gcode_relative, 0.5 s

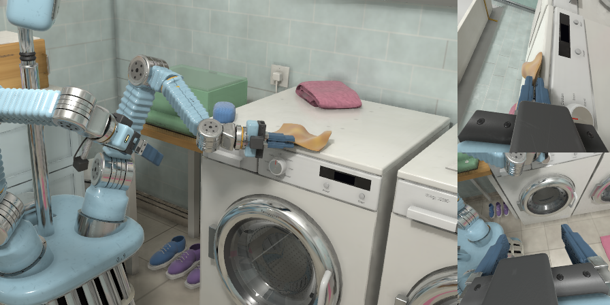R 470 -61 77, 0 77 -64, 100 0 0, 94. L 604 377 15, 76 65 -7, 0 -11 -99, 7. Camera 1328 -876 545, -56 75 -37, 80 61 3

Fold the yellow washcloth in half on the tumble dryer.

T1 G91 G1 X0.0 Y0.1 Z0.0
T2 G91 G1 X0.0 Y11.2 Z2.4 A0.0 B0.0 C0.0 S0.0
